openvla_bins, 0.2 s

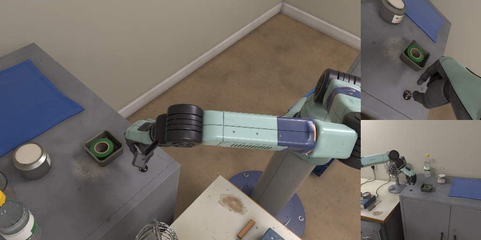R -104 92 807, -7 64 77, -77 -52 36, 5, tips 15 32 125, 16 62 126, 7 43 75, -10 40 66, -21 39 59. Camera 1648, 7 -64 -77

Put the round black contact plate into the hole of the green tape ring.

129 128 128 127 129 130 15 128 128 128 128 128 128 128 128 128 128 128 128 128 128 128
